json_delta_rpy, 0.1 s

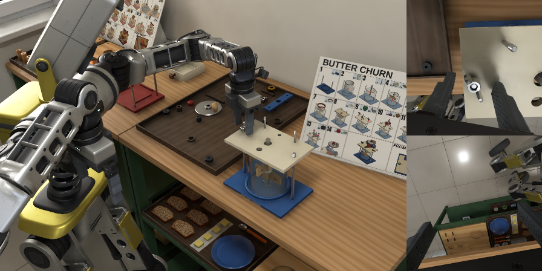R 249 -198 332, 0 0 -100, -91 41 0, 110. L 408 282 185, 0 0 -100, 76 -65 0, 49. Base. Camera 756 -806 970, -33 75 -58, 93 35 -7

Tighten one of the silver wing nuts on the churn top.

{"left": {"rotation": {"roll": 0.0, "pitch": 0.0, "yaw": 11.2}}}
